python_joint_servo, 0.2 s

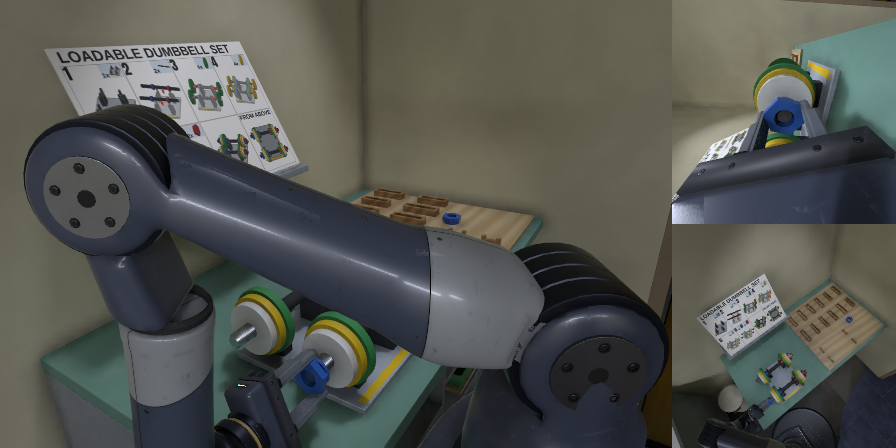R joints -32 73 100 -58 93 -115, 362 -34 86, 1 -100 -1, -34 1 -94, 46. Torso joints 550. Base. Camera 29 369 517, 53 -76 -37, -83 -56 -3
arm.servo_j([-0.566, 1.271, 1.748, -1.018, 1.624, -2.014])
arm.gripper.move(0.046)
torso.move(0.550)
base.move(0.000, 0.000, 0.000)

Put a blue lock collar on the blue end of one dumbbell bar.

arm.servo_j([-0.555, 1.273, 1.754, -1.028, 1.620, -2.009])
arm.gripper.move(0.037)
